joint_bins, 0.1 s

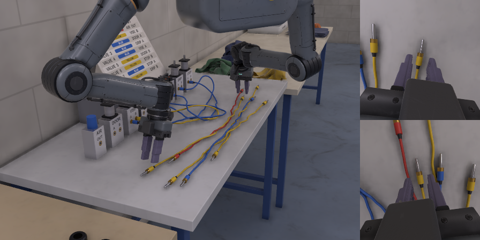R joints -6 14 0 98 7 -79 46, 447 -386 52, 23 -26 -94, -76 -65 -1, 29. L joints -15 51 -71 128 44 -96 148, 77 256 50, -14 31 -94, 91 41 1, 29. Torso joints 613. Base. Camera -932 688 625, 81 -44 -38, -48 -87 -3

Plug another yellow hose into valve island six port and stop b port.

129 128 126 123 128 131 128 71 125 124 132 122 131 131 122 79 128 128 128 128
